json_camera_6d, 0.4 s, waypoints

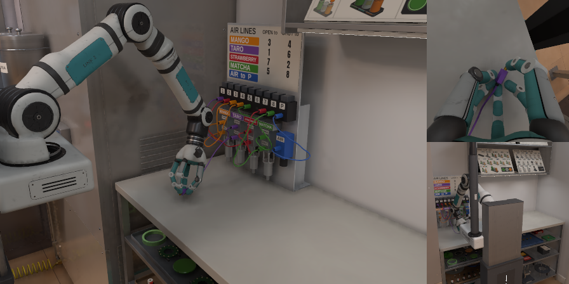R -93 158 1269, -19 97 -14, -76 -5 64, 19, tips 0 -15 147, 35 -12 149, 12 17 143, -10 13 147, -12 -4 147. Base. Camera 594, 0 -95 -32
{"arm": {"position": [-0.093, 0.158, 1.269], "rotation": [-0.617, -0.233, -0.752, -0.763, -0.054, 0.644], "gripper": 0.019, "thumb": [0.000, -0.015, 0.147], "index": [0.035, -0.012, 0.149], "middle": [0.012, 0.017, 0.143], "ring": [-0.010, 0.013, 0.147], "little": [-0.012, -0.004, 0.147]}, "base": [0.000, 0.000, 0.000]}

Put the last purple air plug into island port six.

{"arm": {"position": [-0.093, 0.158, 1.269], "rotation": [-0.617, -0.233, -0.752, -0.763, -0.054, 0.644], "gripper": 0.000, "thumb": [0.000, -0.015, 0.147], "index": [0.023, -0.007, 0.151], "middle": [0.004, 0.006, 0.144], "ring": [-0.010, 0.013, 0.147], "little": [-0.011, -0.004, 0.147]}, "base": [0.000, 0.000, 0.000]}
